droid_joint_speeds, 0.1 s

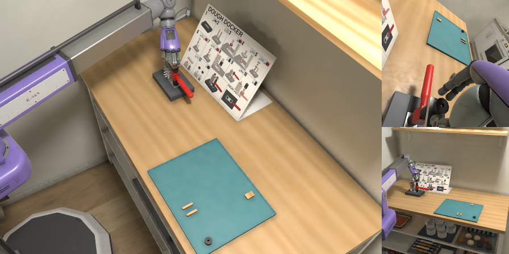R joints -1 93 330 -32 -113 119, 809 -80 163, 0 0 -100, -57 -82 0, 33, tips 15 23 122, 24 71 123, 7 72 123, -9 31 78, -18 32 70. Torso joints 708. Base. Camera 29 -940 1172, 45 44 -78, 70 -71 0

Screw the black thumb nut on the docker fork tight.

[-0.06, 0.01, -0.128, -0.28, 0.64, -1.03, 0.64, 0.000, 0.000, 0.000, 0.000, 0.000, 0.000, 0.000, 0.000, 0.000, 0.000, 0.000, 0.000, 0.000, 0.000, 0.000, 0.000, 0.000, 0.000, 0.00]
